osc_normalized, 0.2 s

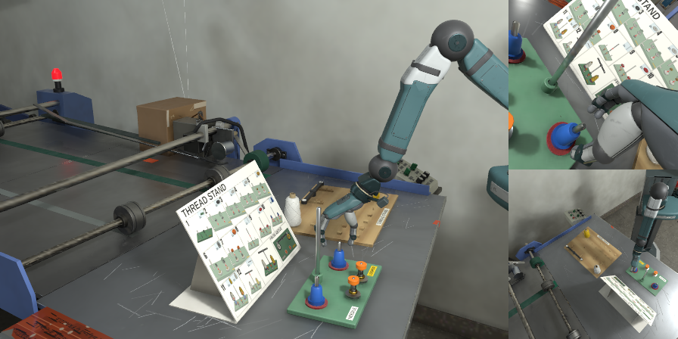R 551 -117 90, 0 0 -100, 96 -26 0, 56, tips 15 11 125, 24 82 126, 7 83 125. Base. Camera 1010 1162 757, -17 -93 -32, -98 18 -2

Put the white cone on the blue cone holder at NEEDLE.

[0.027, -0.162, 0.214, -0.001, -0.004, -0.077, -0.17, 0.000, 0.000, 0.000, 0.000, 0.000, 0.000, 0.000, 0.000, 0.000, 0.000, 0.000, 0.000]
